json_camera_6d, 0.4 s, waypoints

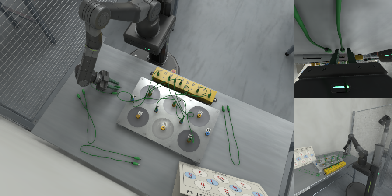R -184 -73 1303, 77 29 57, 7 -92 37, 25. Base. Camera 1195, 0 -38 -93
{"arm": {"position": [-0.184, -0.073, 1.303], "rotation": [-0.640, 0.243, 0.729, 0.074, -0.925, 0.374], "gripper": 0.025}, "base": [0.000, 0.000, 0.000]}

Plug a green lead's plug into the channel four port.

{"arm": {"position": [-0.184, -0.073, 1.302], "rotation": [-0.641, 0.244, 0.728, 0.074, -0.924, 0.375], "gripper": 0.000}, "base": [0.000, 0.000, 0.000]}
